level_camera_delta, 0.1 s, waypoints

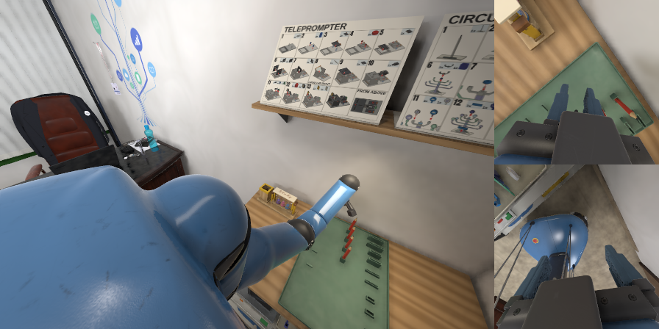R 278 762 -176, 0 100 0, 50 0 -87, 94. L 409 666 555, -2 97 22, 100 0 9, 29. Base. Head 60 35. Camera 1610, 0 57 82, 100 0 0

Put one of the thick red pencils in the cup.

R499500500 L556501460507525500500 E500502
